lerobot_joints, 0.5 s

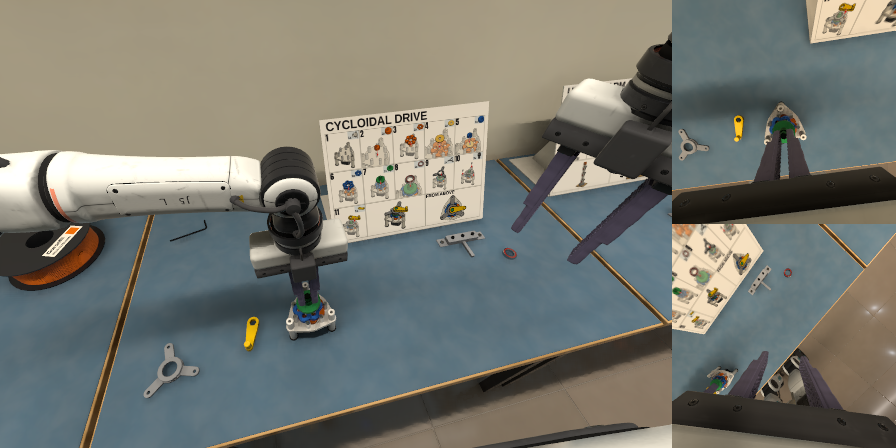R joints 106 74 -80 125 109 -107 -70, 331 -310 302, 0 0 -100, -82 -58 0, 57. L joints 88 14 -98 100 -93 82 -89, 393 3 116, 0 0 -100, 8 -100 0, 11. Torso joints 387. Base. Head -9 48. Camera 148 -12 575, 66 -10 -74, -15 -99 0
{"right_j1.pos": 106.0, "right_j2.pos": 73.5, "right_j3.pos": -80.3, "right_j4.pos": 125.2, "right_j5.pos": 108.9, "right_j6.pos": -107.3, "right_j7.pos": -70.4, "right_grip.pos": 45, "left_j1.pos": 88.1, "left_j2.pos": 14.3, "left_j3.pos": -98.2, "left_j4.pos": 100.2, "left_j5.pos": -93.3, "left_j6.pos": 81.7, "left_j7.pos": -88.9, "left_grip.pos": 9, "t1.pos": 387.5, "forward.pos": 0.0, "left.pos": 0.0, "turn_left.pos": 0.0, "pan.pos": -8.5, "tilt.pos": 48.1}

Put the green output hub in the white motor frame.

{"right_j1.pos": 106.0, "right_j2.pos": 73.5, "right_j3.pos": -80.3, "right_j4.pos": 125.2, "right_j5.pos": 108.8, "right_j6.pos": -107.3, "right_j7.pos": -70.4, "right_grip.pos": 45, "left_j1.pos": 87.3, "left_j2.pos": 14.1, "left_j3.pos": -98.8, "left_j4.pos": 99.7, "left_j5.pos": -94.1, "left_j6.pos": 80.9, "left_j7.pos": -89.1, "left_grip.pos": 6, "t1.pos": 387.5, "forward.pos": 0.0, "left.pos": 0.0, "turn_left.pos": 0.0, "pan.pos": -8.7, "tilt.pos": 48.0}
